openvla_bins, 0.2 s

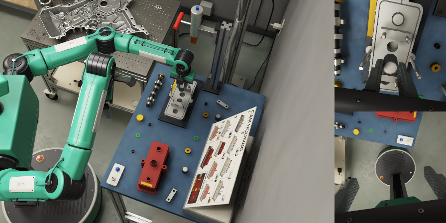R -202 -38 1326, -1 48 88, 2 88 -48, 110. L 70 -123 1816, -1 48 88, 94 31 -15, 24. Base. Camera 1672, 1 -48 -88

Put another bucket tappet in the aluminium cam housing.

128 128 128 128 128 128 255 131 132 145 128 128 128 1 128 128 128
